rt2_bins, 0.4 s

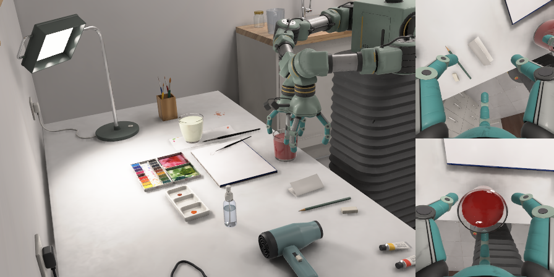R 552 106 89, 12 1 -99, -45 -89 -6, 106, tips 0 -61 146, 53 31 147, -53 30 147. L 610 319 165, 0 -1 -100, 0 -100 1, 106, tips 0 60 146, 53 -31 147, -53 -30 146. Camera 1290 1393 753, -30 -86 -41, -93 36 -8

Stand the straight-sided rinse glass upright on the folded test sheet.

0 126 92 168 128 128 128 64 128 128 128 128 128 128 128 128 128 126 120 127 128 128 128 65 128 128 128 128 128 128 128 128 128
